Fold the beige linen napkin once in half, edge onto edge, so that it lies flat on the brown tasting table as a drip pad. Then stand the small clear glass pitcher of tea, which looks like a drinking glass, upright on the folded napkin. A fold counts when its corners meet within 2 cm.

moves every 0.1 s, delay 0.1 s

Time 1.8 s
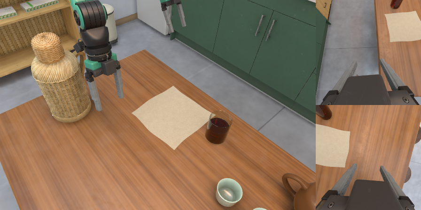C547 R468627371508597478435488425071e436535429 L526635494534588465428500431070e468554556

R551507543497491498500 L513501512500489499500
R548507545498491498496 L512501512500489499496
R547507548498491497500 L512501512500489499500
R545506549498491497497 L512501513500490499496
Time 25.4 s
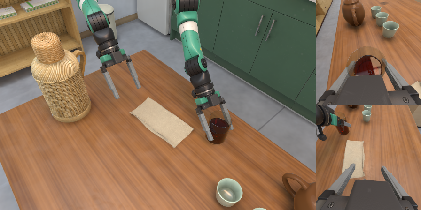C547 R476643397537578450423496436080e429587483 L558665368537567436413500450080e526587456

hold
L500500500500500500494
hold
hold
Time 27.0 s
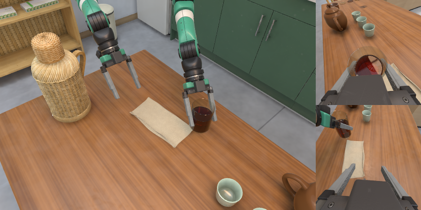C547 R476643397537578450423496436080e429587483 L540656374519567428403500475074e525586472

L453500516500521500500
L453499517499521501500
L453500517500520501500
L453500517500520501500
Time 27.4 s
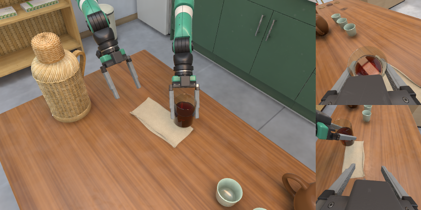C547 R476643397537578450423496436080e429587483 L526656379504567426400501496074e527585479

L454501517500520500500
L457503516500519500500
L468510513500514500500
L481515508
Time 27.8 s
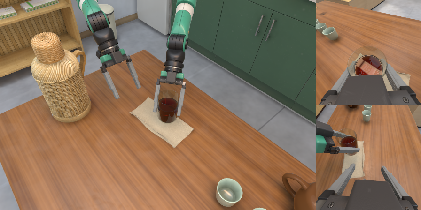C547 R476643397537578450423496436080e429587483 L508657385484567428402500522074e531584481

L491513503
hold
L499501500
hold
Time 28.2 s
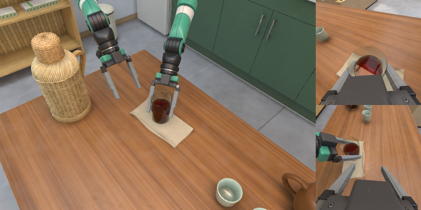C547 R476643397537578450423496436080e429587483 L503661387479567429404500528074e532584478

hold
L501505500
L501511500
L501512500
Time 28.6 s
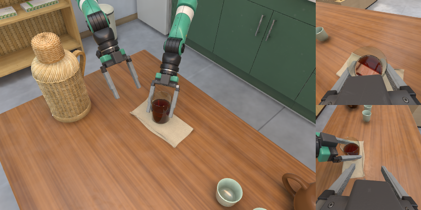C547 R476643397537578450423496436080e429587483 L503662387479567429404500528074e532584478

L500509500
hold
hold
L500500501500501500500
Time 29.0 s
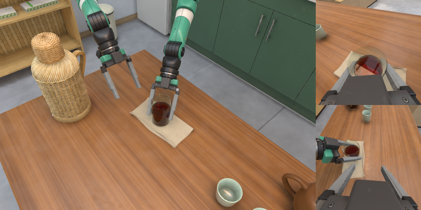C547 R476643397537578450423496436080e429587483 L503665387479567429404500528074e531585476

hold
hold
hold
hold
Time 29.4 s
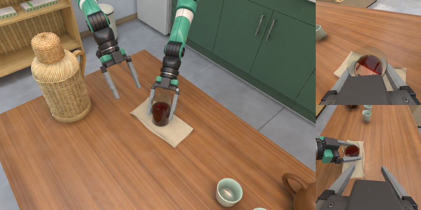C547 R476643397537578450423496436080e429587483 L503665387479567429404500529074e531585476

L500501500500500500510
hold
hold
hold
